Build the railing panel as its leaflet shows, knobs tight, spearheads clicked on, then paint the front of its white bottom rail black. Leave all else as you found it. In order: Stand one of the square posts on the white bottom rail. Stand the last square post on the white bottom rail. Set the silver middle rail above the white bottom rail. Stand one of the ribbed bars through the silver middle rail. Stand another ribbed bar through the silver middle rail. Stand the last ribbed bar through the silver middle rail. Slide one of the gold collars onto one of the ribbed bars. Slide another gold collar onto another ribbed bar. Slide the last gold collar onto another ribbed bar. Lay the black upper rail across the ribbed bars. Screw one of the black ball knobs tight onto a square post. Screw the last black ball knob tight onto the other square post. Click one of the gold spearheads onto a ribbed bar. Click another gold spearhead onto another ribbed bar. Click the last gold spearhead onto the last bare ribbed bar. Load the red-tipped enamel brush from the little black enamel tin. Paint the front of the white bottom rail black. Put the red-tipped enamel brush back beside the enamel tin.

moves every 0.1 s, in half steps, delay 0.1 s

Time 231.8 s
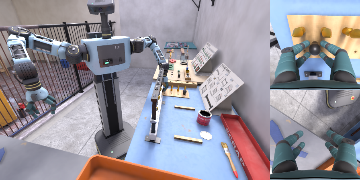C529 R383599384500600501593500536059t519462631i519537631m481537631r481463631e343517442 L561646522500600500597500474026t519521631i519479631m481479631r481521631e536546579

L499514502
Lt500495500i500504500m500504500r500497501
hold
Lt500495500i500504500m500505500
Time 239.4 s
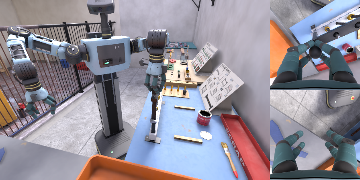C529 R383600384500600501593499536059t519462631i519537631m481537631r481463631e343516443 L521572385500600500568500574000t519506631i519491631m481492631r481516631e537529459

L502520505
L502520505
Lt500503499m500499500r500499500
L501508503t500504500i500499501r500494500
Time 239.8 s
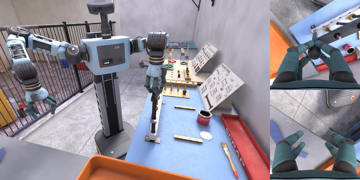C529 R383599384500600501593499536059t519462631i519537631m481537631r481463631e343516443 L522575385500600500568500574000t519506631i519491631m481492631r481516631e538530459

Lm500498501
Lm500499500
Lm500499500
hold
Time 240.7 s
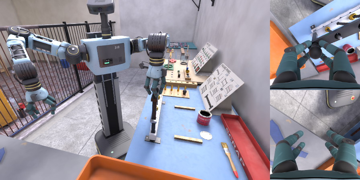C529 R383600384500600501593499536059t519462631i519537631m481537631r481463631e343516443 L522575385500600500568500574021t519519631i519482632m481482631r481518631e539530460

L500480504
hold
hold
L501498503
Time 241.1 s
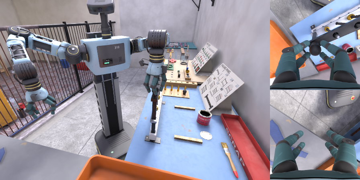C529 R383600384500600501593499536059t519462631i519537631m481537631r481463631e343516443 L522572385500600500568500574026t519521631i519479632m481479631r481521631e538529460

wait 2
Lt500494500i500506500m500505500r500495500
hold
Lt500494500i500506500m500505500r500495500
Lt500496500i500504500m500505500r500495500
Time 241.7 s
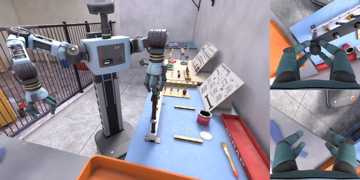C529 R383600384500600501593499536059t519462631i519537631m481537631r481463631e343516443 L522572385500600500568500574018t519517631i519483632m481482631r481518631e538529459

Lt500492497i500513495m500512496r500488496
Lt500484492i500525487m500523488r500476488
L501498503500508500500t499482491i500527485m500526486r500474486
L501498503500548500500t499489494i500519490m500518490r500481490
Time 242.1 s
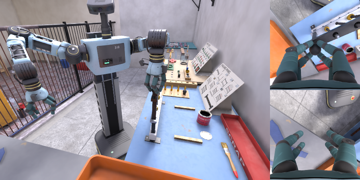C529 R383599384500600501593499536059t519462631i519537631m481537631r481463631e343516443 L522572385500600500568500574008t519512631i519488631m481487631r481514631e538529459

L500500504500594500500t499495498i500513493m500512494r500485493
L500502504500632500500t499498499i500510495m500507496r500488494
L500502504500652500500i500508496m500506497r500490495
L501502503500658500500t499499500i500507497m500505498r500491496
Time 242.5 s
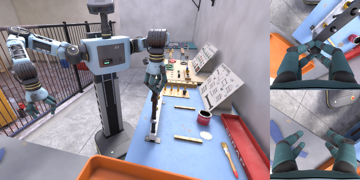C529 R383599384500600501593499536059t519462631i519537631m481537631r481463631e343516443 L522572385500600500590500544000t519506628i519493628m481493628r481511629e538529459

L501502503500660500500
L501502503500660500500r500490496
L501502503500662500500
L501502503500662500500
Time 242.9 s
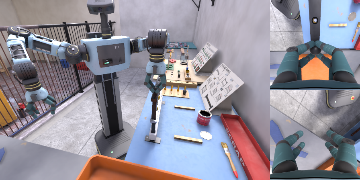C529 R383599384500600501593499536059t519462631i519537631m481537631r481463631e343516443 L522572385500600500592500461000t519507628i519492629m481493628r481511629e538530459

L501502503500662500500t499499500i500506498m500504499r500492497
L501502503500660500500t499500500i500505498m500503499
L501502503500660500500r500493497
L501502503499660502500t499501500i500504498m500502499r500494498
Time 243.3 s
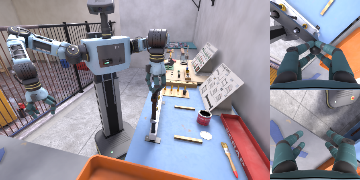C529 R383599384500600501593499536059t519462631i519537631m481537631r481463631e343516443 L522572385500600501530501405000t519507628i519492629m481493628r481511629e538530459

L499502502499662502500r500495498
L499502502497662501500r500494498
L499502502498662499500t499499500i500507497m500505498r500491497
L501502503498662499500t499497499i500508496m500506497r500490495
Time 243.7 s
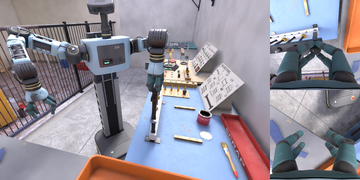C529 R383599384500600501593499536059t519462631i519537631m481537631r481463631e343516443 L522572385500600500448500415000t519508628i519492629m481492628r481512630e538531459

L501502503500662500500i500509496m500507497r500489495
L501502503500662500500i500508496m500506497
L501502503500660500500t499499500i500507497m500505498r500491497
L501502503500660500500
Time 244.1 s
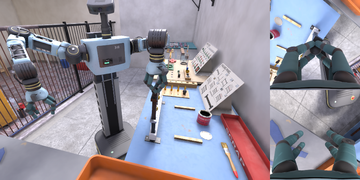C529 R383599384500600501593499536059t519462631i519537631m481537631r481463631e343516443 L522572385500600500401500485000t519507628i519492629m481493628r481511629e538531459

L501502503500660500500
L500502504500662500500i500506498m500504499r500492497
L500502504500662500500t499500500i500505498m500503499r500493497
L500502504500662500500t499501501i500504499m500502500r500495498
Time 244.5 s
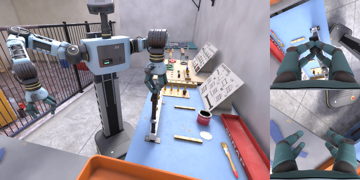C529 R383599384500600501593499536059t519462631i519537631m481537631r481463631e343516443 L522572385500600500424500565000t519507628i519492629m481492628r481511630e538532459

L501502503500654500500t499502501i500503499m500501500r500496498
L501502503500614500500i500502499m500500501r500497499
Lt499503501i500501499m500499500r500498499
L500504504i500499500m500498501r500499500
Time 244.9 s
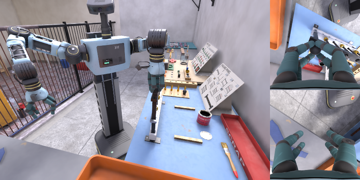C529 R383600384500600501593499536059t519462631i519537631m481537631r481463631e343516443 L522572385500600500495500600000t519508629i519492629m481492629r481511630e538532459

Lt499504501m500497501
Lt499502501i500501500m500499500r500497499
Lt499500500i500504499m500502499r500495498
Lt499498499i500506497m500504498r500493497
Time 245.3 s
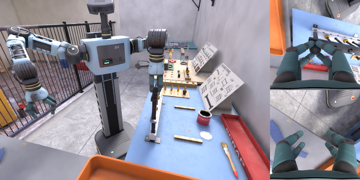C529 R383599384500600501593499536059t519462631i519537631m481537631r481463631e343516443 L522572385500600500507500600002t519509629i519491629m481491628r481511630e538532459

Lt500502500i500502499m500500499r500497498
Lt500509502i500493501m500492502r500505501
Lt500513503i500487502m500487503r500510502
Lt499513502i500486502m500486503r500511502
Lt499507501i500488502m500487503r500509501
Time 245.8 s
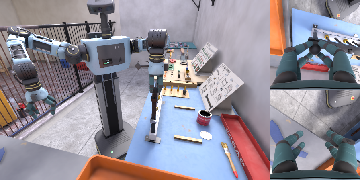C529 R383599384500600501593499536059t519462631i519537631m481537631r481463631e343516443 L522572385500600500507500600018t519518631i519484630m481484630r481516630e538532459

Lt500502500i500495501m500495501r500504500
Li500499500m500499500
L500498504500492500500i500501500
L501498503500454500500m500501500
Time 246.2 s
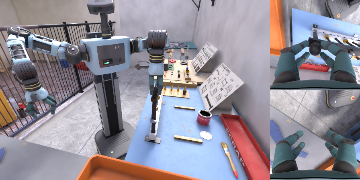C529 R383599384500600501593499536059t519462631i519537631m481537631r481463631e343516443 L522572385500600500507500600029t519522631i519477631m481477631r481522631e538532459

L501498503500410500500
L501498503500372500500
L500498504499354502500
L500498504499348502500
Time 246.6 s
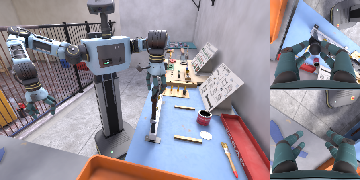C529 R383599384500600501593499536059t519462631i519537631m481537631r481463631e343516443 L522572385500600500461500592028t519522631i519478631m481478631r481522631e538532459

L500500504500346500500
L501500503500346500500
L501500503500344500500
L501498503500344500500
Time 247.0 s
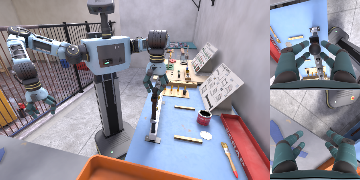C529 R383599384500600501593499536059t519462631i519537631m481537631r481463631e343516443 L522572385500600500406500534028t519522631i519478631m481478631r481522631e538532459

L500498504500344500500
L500498504500344500500
L500498504500344500500
L501500503500344500500
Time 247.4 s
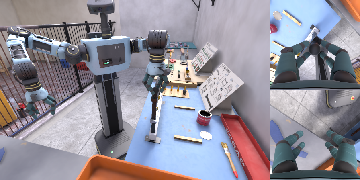C529 R383599384500600501593499536059t519462631i519537631m481537631r481463631e343516443 L522572385500600500407500463028t519522631i519478631m481478631r481522631e538532459

L501500503500344500500
L501500503500344500500
L500498504500346500500
L500498504500346500500
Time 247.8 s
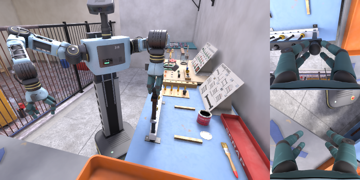C529 R383599384500600501593499536059t519462631i519537631m481537631r481463631e343516443 L522572385500600500476500403028t519522631i519478631m481478631r481522631e538531459

L500498504500344500500
L501500503500344500500
L501500503502344501500
L501500503502344501500
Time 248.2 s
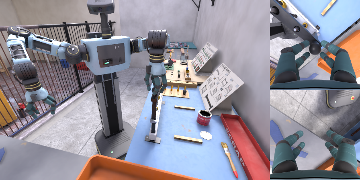C529 R383599384500600501593499536059t519462631i519537631m481537631r481463631e343516443 L522572385500600500555500417028t519522631i519478631m481478631r481522631e538531459

L500498504500344500500
L500498504500344500500
L500498504500344500500
L500498504500344500500
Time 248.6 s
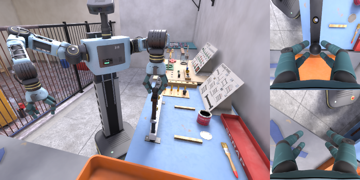C529 R383600384500600501593499536059t519462631i519537631m481537631r481463631e343516443 L522572385500600500597500475028t519522631i519478631m481478631r481522631e538530459

L501500503500352500500
L501500503500392500500
L501500503500436500500
L500498504
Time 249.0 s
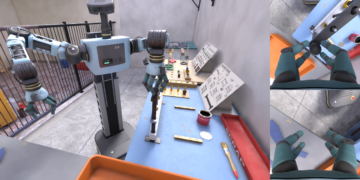C529 R383600384500600501593499536059t519462631i519537631m481537631r481463631e343516443 L522572385500600500584500554028t519522631i519478631m481478631r481522631e538530459

hold
hold
hold
Lt500495500i500505500m500505500r500496500
hold
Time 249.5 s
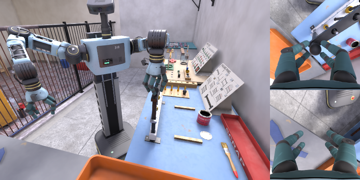C529 R383599384500600501593499536059t519462631i519537631m481537631r481463631e343516443 L522572385500600500580500560028t519522631i519478631m481478631r481522631e538530459

Lt500495500m500505500r500496500
Lt500495500i500505500m500505500r500496500
Lt500496500i500505500m500505500r500496500
Lr500496500
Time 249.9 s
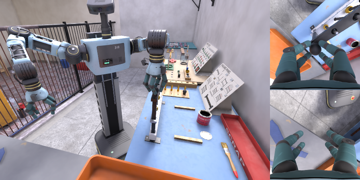C529 R383599384500600501593499536059t519462631i519537631m481537631r481463631e343516443 L522572385500600500580500560017t519516631i519483631m481483631r481518631e538530459

Lt500495498i500508497m500509497r500492497
Lt500483492i500524488m500525487r500476488
L501500503499508502500t500476486i500533478m500535476r500465478
L501500503499546502500t499482491i500526484m500529482r500472484
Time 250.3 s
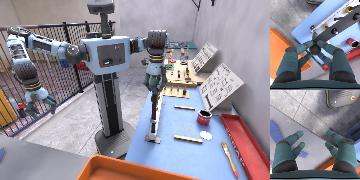C529 R383599384500600501593499536059t519462631i519537631m481537631r481463631e343516443 L522572385500600500580500560004t519511630i519490629m481488630r481513630e538530459

L503502504500592500500t499489495i500519489m500519489r500479489
L502502505500628500500t499492497i500516492m500516492r500483492
L502502505500646500500t499493497i500514493m500513493r500486493
L501502503500654500500t499495498i500511495m500511495r500488495
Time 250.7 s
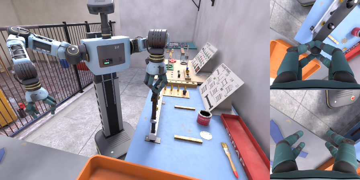C529 R383599384500600501593499536059t519462631i519537631m481537631r481463631e343516443 L522572385500600500593500537000t520506627i519494628m481495627r481508628e538530459

L501504503500656500500t499498500i500507497m500506497r500492497
L501504503500658500500t499500501i500504499m500503499r500496499
L501504503500658500500t499502501i500502500m500501500r500498500
L501504503500658500500t499503501i500501500m500499501r500499500
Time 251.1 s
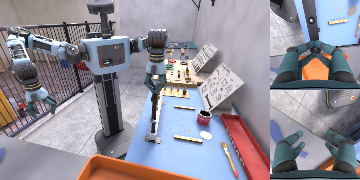C529 R383599384500600501593499536059t519462631i519537631m481537631r481463631e343516443 L522572385500600500586500449000t520506628i519493629m481494628r481509629e538530459

L501504503500656500500t499504502i500499501m500498501r500500501
L501506503500656500500m500497501r500501501
L501506503500656500500t499504502i500498501m500497501
L501506503499658502500i500498501m500496502r500502501
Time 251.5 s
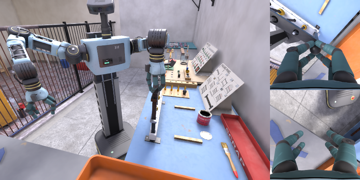C529 R383599384500600501593499536059t519462631i519537631m481537631r481463631e343516443 L522572385500600500520500402000t520508629i519491630m481493629r481510629e538531459

L501506503499658502500t499503501
L502506501499658502500t499503501i500498501
L501506503500658500500r500502501
L501506503500658500500t499501501
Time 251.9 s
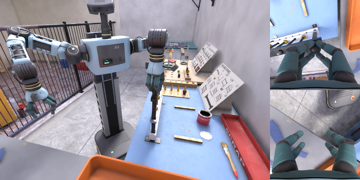C529 R383599384500600501593499536059t519462631i519537631m481537631r481463631e343516443 L522572385500600500441500419003t519510630i519490630m481492629r481510630e538531459

L501506503500658500500r500502501
L501506503500656500500
L501506503500656500500
L501506503499656502500t500502500m500496501
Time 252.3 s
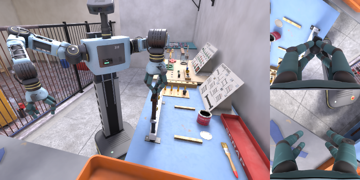C529 R383600384500600501593499536059t519462631i519537631m481537631r481463631e343516443 L522572385500600500401500490004t519510630i519490630m481492630r481511630e538532459

L501506503499658502500
L501506503499658502500m500497501
L501506503500658500500
L501506503500658500500t499499500m500498501
